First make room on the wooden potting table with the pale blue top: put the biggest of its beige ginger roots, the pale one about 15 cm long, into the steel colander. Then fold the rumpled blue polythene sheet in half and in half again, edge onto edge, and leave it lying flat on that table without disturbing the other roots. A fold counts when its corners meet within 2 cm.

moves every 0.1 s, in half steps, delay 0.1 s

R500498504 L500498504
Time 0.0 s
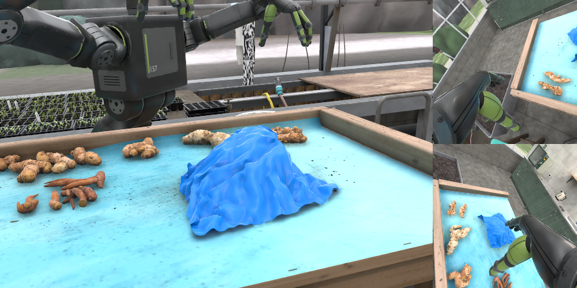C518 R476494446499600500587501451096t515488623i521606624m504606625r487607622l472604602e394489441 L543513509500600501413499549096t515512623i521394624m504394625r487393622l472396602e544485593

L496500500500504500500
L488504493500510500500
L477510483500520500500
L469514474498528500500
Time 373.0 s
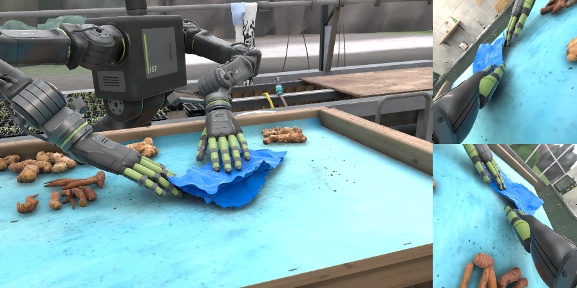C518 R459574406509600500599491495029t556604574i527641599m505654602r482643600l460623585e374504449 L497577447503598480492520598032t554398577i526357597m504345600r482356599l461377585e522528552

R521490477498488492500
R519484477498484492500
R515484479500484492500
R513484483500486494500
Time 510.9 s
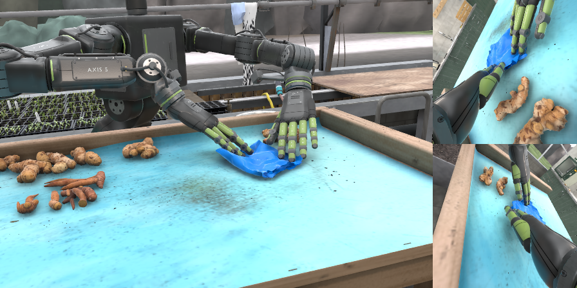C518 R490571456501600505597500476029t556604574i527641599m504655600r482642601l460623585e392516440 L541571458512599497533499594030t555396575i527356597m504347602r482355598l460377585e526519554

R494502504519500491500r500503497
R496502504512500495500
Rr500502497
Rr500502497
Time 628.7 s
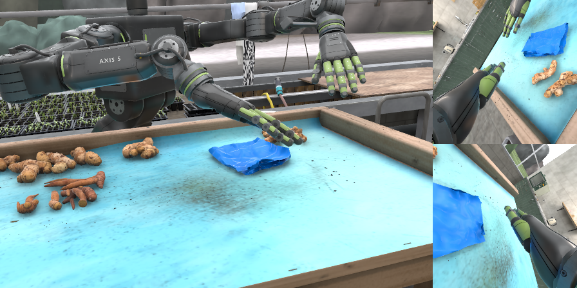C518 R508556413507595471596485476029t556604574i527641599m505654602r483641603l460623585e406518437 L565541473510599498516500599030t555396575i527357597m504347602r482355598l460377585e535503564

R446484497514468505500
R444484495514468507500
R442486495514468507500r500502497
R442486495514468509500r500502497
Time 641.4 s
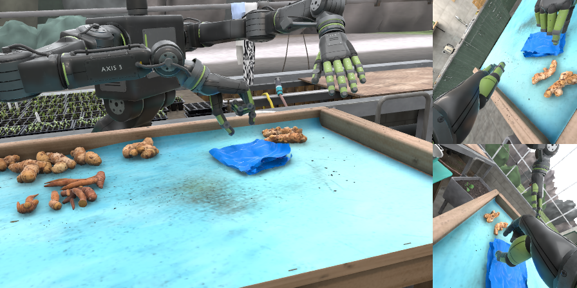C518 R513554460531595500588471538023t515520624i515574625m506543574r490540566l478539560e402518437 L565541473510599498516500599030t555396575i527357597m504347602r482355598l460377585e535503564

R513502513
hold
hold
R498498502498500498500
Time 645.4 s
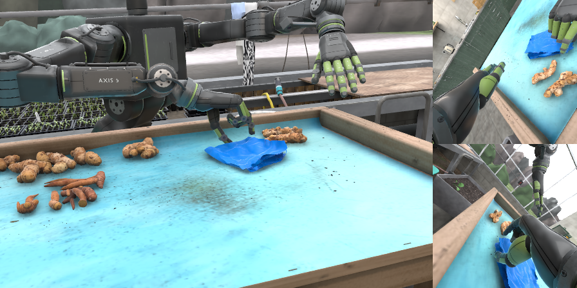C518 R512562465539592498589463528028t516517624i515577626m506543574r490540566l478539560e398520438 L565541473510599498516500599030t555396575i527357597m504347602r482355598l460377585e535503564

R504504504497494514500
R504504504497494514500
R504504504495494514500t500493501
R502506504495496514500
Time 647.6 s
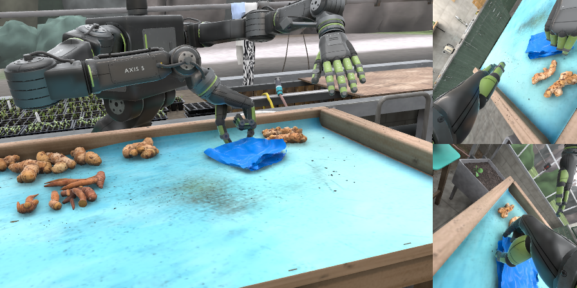C518 R511564466512599490593492535021t515520624i515569625m506543574r490540566l478539560e411521436 L565541473510599498516500599030t555396575i527357597m504347602r482355598l460377585e535503564

Rt501508498i501490498m500500498r500500498l501500498
Rt501515497i502484496m500500497r500500497l501500497
Rt501514497i501486496m500500497r500500497
R500498502t500506499i500495499m500500497r500500497l501500497
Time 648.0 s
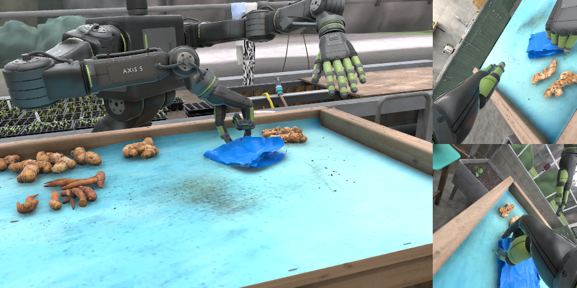C518 R511565466512599490593492535008t516528623i517560624m506543572r490540565l479539558e411521436 L565541473510599498516500599030t555396575i527357597m504347602r482355598l460377585e535503564

Rt499497501i499503502m500500497r500500497
Rt499495502i499505503m500500497r500500497l500500498
Ri499503501m500500497r500501498l500501499
Rt500500501i500500501m500501499
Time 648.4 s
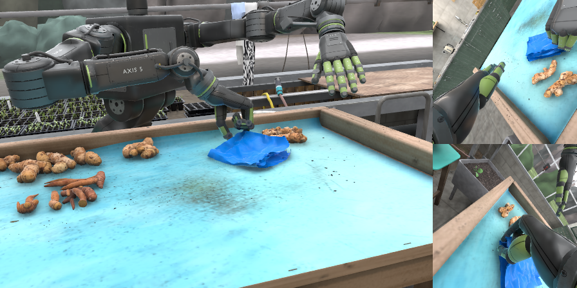C518 R511565466513599490593491535004t515531623i516557624m506543569r490540561l479539555e410521437 L565541473510599498516500599030t555396575i527357597m504347602r482355598l460377585e535503564

Ri500499500r500501500l500501500
Rm500500502r500500501l500500501
Ri500499500r500500502
Rm500500502l500500502
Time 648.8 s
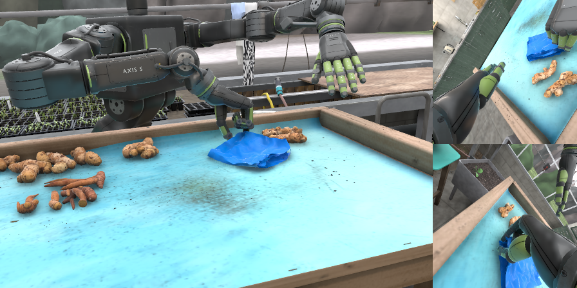C518 R511565466513599490593491535004t515532624i516557625m506544568r490541561l479540555e410521437 L565541473510599498516500599030t555396575i527357597m504347602r482355598l460377585e535503564

Rt500499500m500500502r500500502l500500502
Rm500500502
Rm500500502
Rr500500501
Ri500501500m500500501l501499501
Rt500495501i500506501m500500501r500500501
R500496502t500487501i499517501m500500502r500500502l500500501
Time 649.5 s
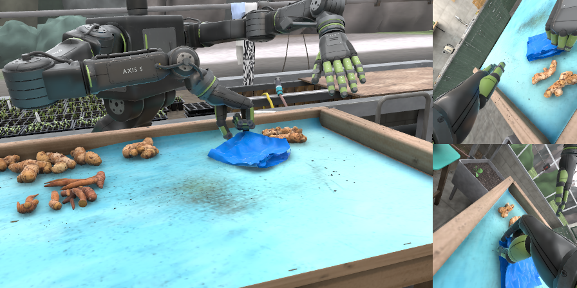C518 R511565465513599490593491535004t515531624i516558625m506544572r490541564l479539558e410521437 L565541473510599498516500599030t555396575i527357597m504347602r482355598l460377585e535503564

Rt500481501i499522501m500500502l500500502
R500496502t500483500i499517500
Rt500487499
R498496504t500491499
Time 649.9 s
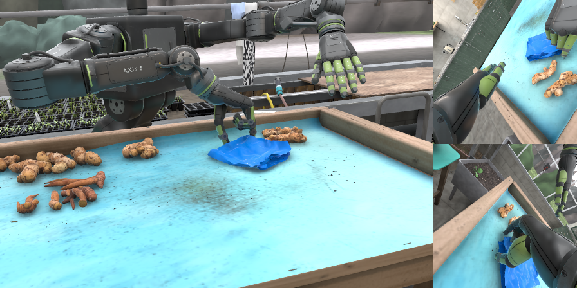C518 R511564465513599490593492535033t515514624i515580626m506544574r490541566l479539560e411521436 L565541473510599498516500599030t555396575i527357597m504347602r482355598l460377585e535503564

Rt500494500
Rt500501500
Rt500504501
hold
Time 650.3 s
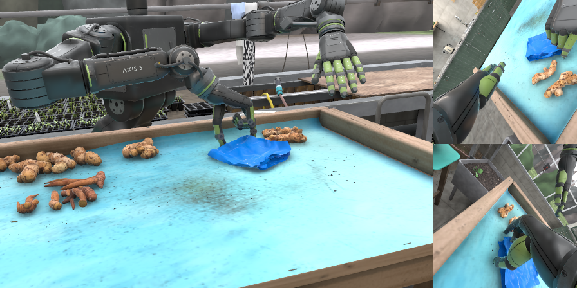C518 R511564466513599490593491535039t515509624i515581626m506544574r490541566l479539560e410521437 L565541472510599498516500599030t555396575i527357597m504347602r482355598l460377585e535503564

Rt500502500
hold
R500498502
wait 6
R500490504e500490498
R498482506
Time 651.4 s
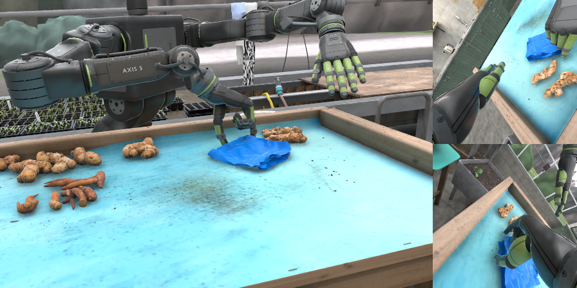C518 R511564465513599490593491535036t515512624i515581626m506544574r490541566l479539560e410521436 L565541473510599498516500599030t555396575i527357597m504347602r482355598l460377585e535503564

R496478506
R496476506
R494472504502498496500
R488472501504498494500
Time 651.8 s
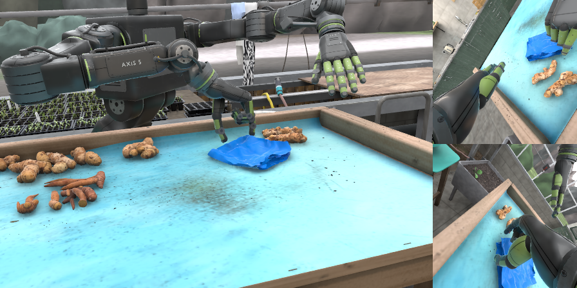C518 R510560466513599490593491535036t515512624i515581626m506544574r490541566l479539560e410519436 L565541473510599498516500599030t555396575i527357597m504347602r482355598l460377585e535503564

R480472499507496490500
R474472498509492486500
R474476498509492486500
R480482499507494490500
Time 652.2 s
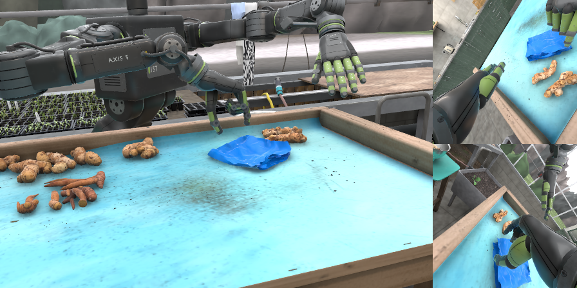C518 R507555466520598496591483537036t515512624i515581626m506544574r490541566l479539560e403517437 L565541473510599498516500599030t555396575i527357597m504347602r482355598l460377585e535503564

R490490499
hold
hold
R500498504
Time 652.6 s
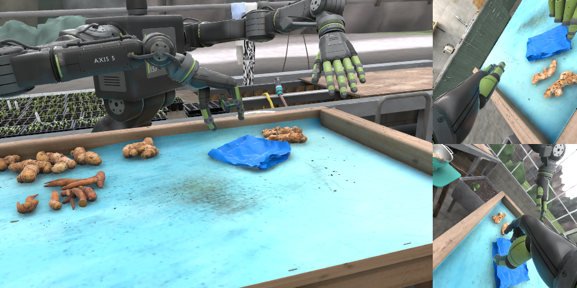C518 R505552465524597499589478539036t515512624i515581626m506544574r490541566l479539560e398516438 L565541473510599498516500599030t555396575i527357597m504347602r482355598l460377585e535503564

hold
hold
hold
R500498504
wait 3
Rt505502501i500504499m500500501
Rt531519499i502521497m499499515r499499507l500500501
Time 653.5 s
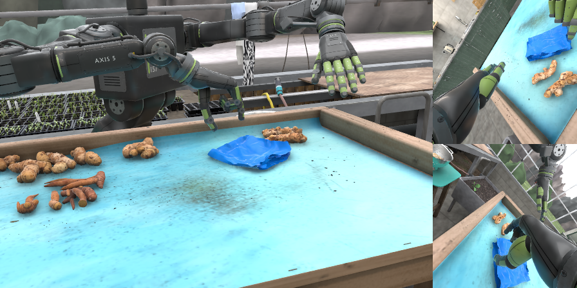C518 R505552465524597499589478539036t515512624i515581626m506544574r490541566l479539560e398516438 L565541473510599498516500599030t555396575i527357597m504347602r482355598l460377585e535503564

Rt550542486i506541488m497529545r498506532l499500514
Rt547561468i508549478m497581543r494547553l492521540
Rt516567456i508532481m499600511r492592531l482564536
Rt490552464i506516488m501572484r494588499l480578508
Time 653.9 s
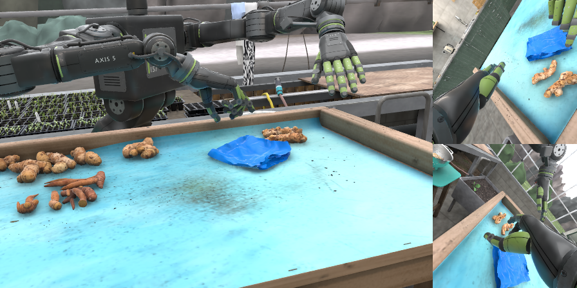C518 R505552465524597499589478539034t567551611i520623614m503576623r488551604l478541581e398516438 L565541473510599498516500599030t555396575i527357597m504347602r482355598l460377585e535503564

Rt484528480i504508493m501530483r500550482l486555486
Rt491510493i502506493m501510492r501515489l497523484
Rt494503499m500506494r500508492l502508492
R500496498500502498500t496502500r499506493l502504496 L500494508
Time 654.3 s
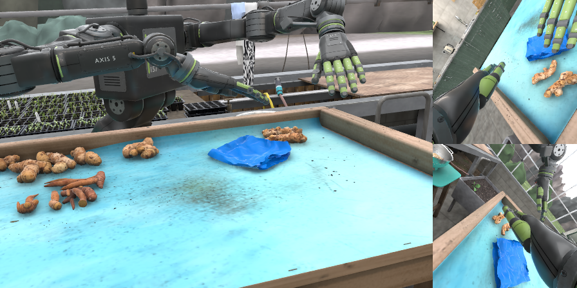C518 R505552465524597499589478539029t560602575i527642599m504649606r483638604l458619589e398516438 L565541473510599498516500599030t555396575i527357597m504347602r482355598l460377585e535503564

R505496490498506498500 L503486514
R512498475496514500500 L509474521
R521498457494524500500t501500500r500501500 L512464529
R525498443492530498500 L514460533
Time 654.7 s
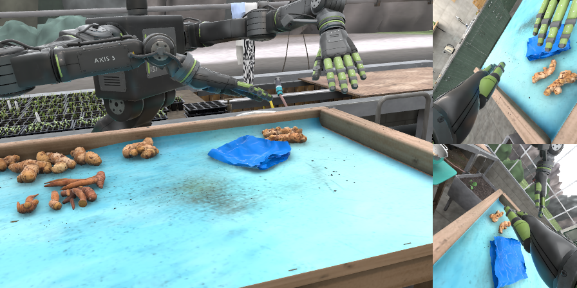C518 R506552462525597497591478535028t556604575i527641600m504653602r482644597l460623585e399516438 L566539475510599498516500599030t555396575i527357597m504347602r482355598l460377585e536502566

R528498438490532495500t499500500 L514460535e511476523
R528498438490532495500t497501500 L510464531
R528498440488532497500 L509470525
R526496441488534499500t499501500 L505480516
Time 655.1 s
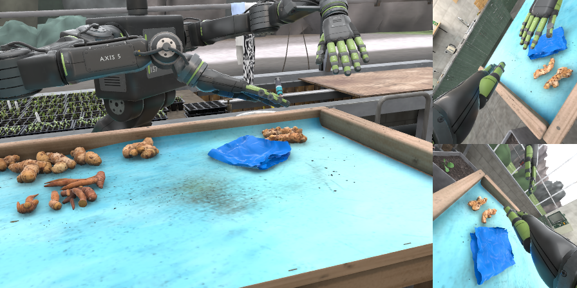C518 R512553448525596486596477514028t556604575i527641600m504653602r482645598l460623585e402517437 L569531481511599498516500599030t555396575i527357597m504347602r482355598l460377585e539497571

R525496445488534499500t501500500 L501490510
R523496451488532499500
R520496459488532501500t501500500
R518494463488532501500t502499500
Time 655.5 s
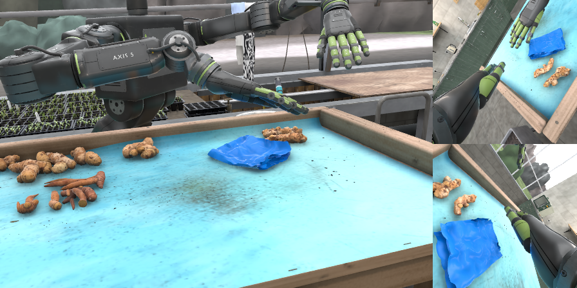C518 R518552436520594473597477492028t556604574i527641600m504653602r482645598l460623585e409519436 L570529483510599498516500599030t555396575i527357597m504347602r482355598l460377585e539496573

R518494469486532503500t499500500
R518496473486532503500e550502499
R518494475488532503500t499500500e554500501
R516494473488532505500
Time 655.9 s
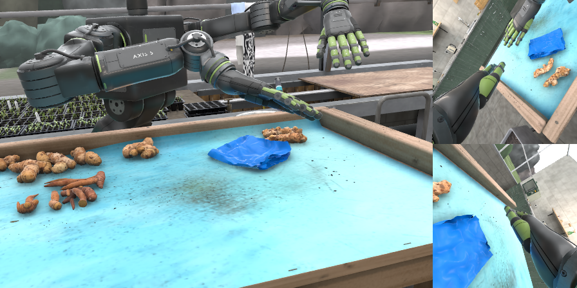C518 R522552427510591460593477471028t555604574i527641600m504653602r482645598l460623585e419521436 L570529483510599499516500599030t555396575i527357597m504347602r482355598l460377585e539496573

R516494475488532505500
R516498475486532505500
R516500475486532505500
R516504475488532505500
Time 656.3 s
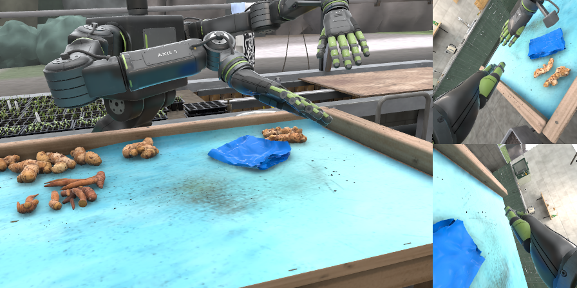C518 R525551421496587451584477452028t555604574i527641600m504653602r482645598l460623585e431522438 L570529483510599499516500599030t555396575i527357597m504347602r482355598l460377585e539496573

R518506475488532505500
R517516479488528507500
R515526483490526507500
R511536487492522506500
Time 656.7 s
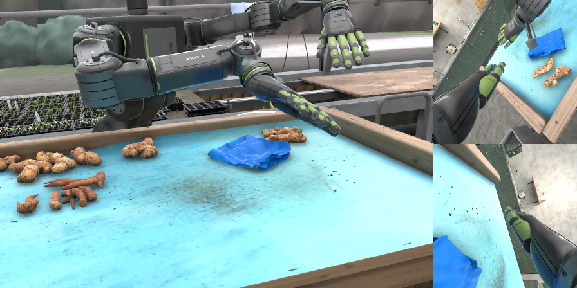C518 R529553415481582446572475435028t555604574i527641600m504653602r482645598l460623585e444524441 L570529483510599499516500599030t555396575i527357597m504347602r482355598l460377585e539496573

R511540491494518506500
R508536492494516506500
R506528496496512504500
R504518500498508502500
